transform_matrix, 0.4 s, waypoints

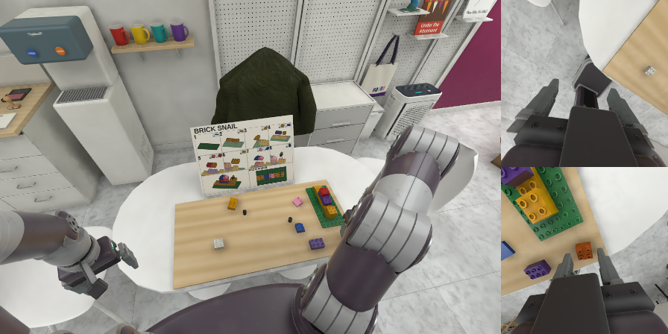R 275 -463 54, 0 0 -100, -29 -96 0, 48. L 265 262 238, 0 0 -100, 34 -94 0, 94. Base. Camera 17 -21 817, 64 -17 -75, -25 -97 0
right matrix: 0.956 -0.292 -0.004 0.275 -0.292 -0.956 -0.001 -0.463 -0.003 0.002 -1.000 0.054; gripper: 0.048
left matrix: 0.942 0.337 0.003 0.265 0.337 -0.942 0.000 0.262 0.003 0.000 -1.000 0.238; gripper: 0.094
base: 0.000 0.000 0.000

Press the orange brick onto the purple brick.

right matrix: 0.957 -0.292 0.003 0.274 -0.292 -0.957 0.000 -0.463 0.002 -0.001 -1.000 0.030; gripper: 0.022
left matrix: 0.942 0.337 0.002 0.265 0.337 -0.942 0.000 0.262 0.002 0.000 -1.000 0.238
